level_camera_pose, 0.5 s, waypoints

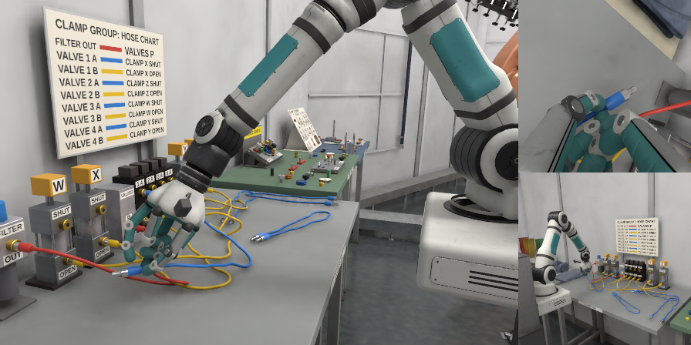R -190 296 619, -48 83 -28, -68 -15 72, 15, tips 0 -13 149, -20 6 93, 16 22 146, -6 3 147, 12 4 125. Base. Camera 393, 0 22 98, 100 -1 0
R452574405452583472432485572015t500500500i500500500m500500500r500500500l500500500 B500500500

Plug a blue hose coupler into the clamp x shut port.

R452564410452583472432485572000t500509495i500501501m499500500r504497497l500500499 B500500499
